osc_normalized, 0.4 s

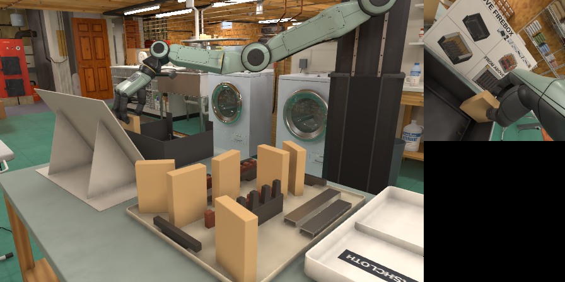R 441 -734 141, -2 -20 -98, 95 -31 4, 19, tips 20 36 148, 31 74 150, 8 74 149, -14 52 67. Base. Camera 1277 37 370, -85 -45 -28, -46 89 -2

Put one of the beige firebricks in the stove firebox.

[0.010, -0.004, -0.107, 0.006, 0.044, 0.000, 0.93, 0.000, 0.000, 0.000, 0.000, 0.000, 0.000, 0.000, 0.000, 0.000, 0.000, 0.000, 0.000, 0.000, 0.000, 0.000]
